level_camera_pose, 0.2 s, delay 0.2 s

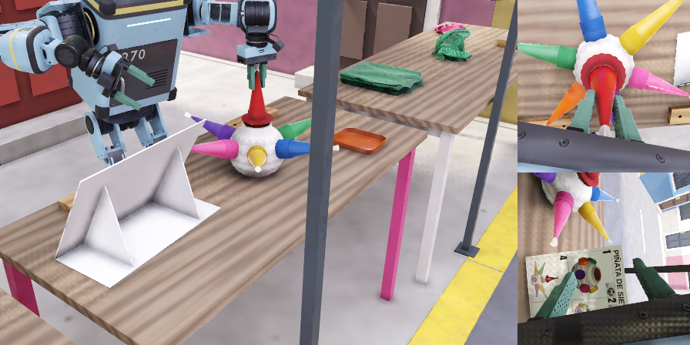R -308 477 1370, 85 52 -7, 50 -84 -21, 80. L -3 509 1551, 0 100 0, -83 0 -56, 26. Base. Camera 797, 0 46 89, 100 0 0
R423619592585552493550416479080 L499627638500600500417500444026 B500500500

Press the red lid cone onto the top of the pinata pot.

L499631638500600500417500444024
